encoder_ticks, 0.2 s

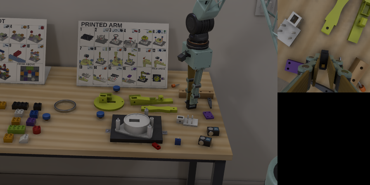R joints 62 33 121 0 27 98, 335 -564 853, 0 0 -100, 36 -93 0, 19. Torso joints 42. Base. Camera 579 1164 1813, -1 -88 -48, -100 -1 4
2748,2422,3420,2045,2350,3158,19,42,0,0,2048

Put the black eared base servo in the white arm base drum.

2748,2422,3420,2045,2350,3158,0,42,0,0,2048
